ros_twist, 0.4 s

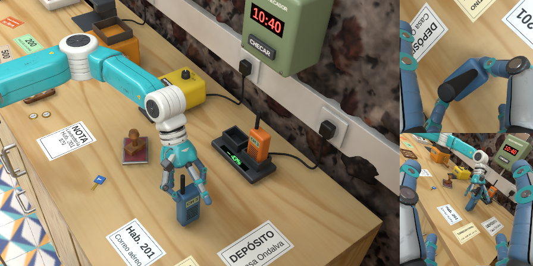R 422 -110 293, -2 100 -7, 94 -1 -34, 126, tips 0 -73 123, 72 0 123, 0 72 123, -72 0 123. L 551 285 101, 31 -40 -86, -71 -70 8, 45, tips 0 29 122, 81 0 120, 0 -30 122, -78 0 121. Camera 662 -336 905, -10 71 -70, 99 16 2

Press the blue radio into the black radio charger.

right_twist: {linear: {x: 0.000, y: 0.000, z: 0.000}, angular: {x: 0.00, y: 0.00, z: 0.00}}
right_gripper: {position: 0.126}
right_thumb: {thumb_x: 0.000, thumb_y: 0.000, thumb_z: 0.000}
right_index: {index_x: 0.000, index_y: 0.000, index_z: 0.000}
right_middle: {middle_x: 0.000, middle_y: 0.000, middle_z: 0.000}
right_ring: {ring_x: 0.000, ring_y: 0.000, ring_z: 0.000}
left_twist: {linear: {x: 0.008, y: 0.028, z: 0.107}, angular: {x: 0.00, y: 0.00, z: 0.20}}
left_gripper: {position: 0.030}
left_thumb: {thumb_x: 0.000, thumb_y: 0.000, thumb_z: 0.000}
left_index: {index_x: 0.000, index_y: 0.000, index_z: 0.000}
left_middle: {middle_x: 0.000, middle_y: 0.000, middle_z: 0.000}
left_ring: {ring_x: 0.000, ring_y: 0.000, ring_z: 0.000}
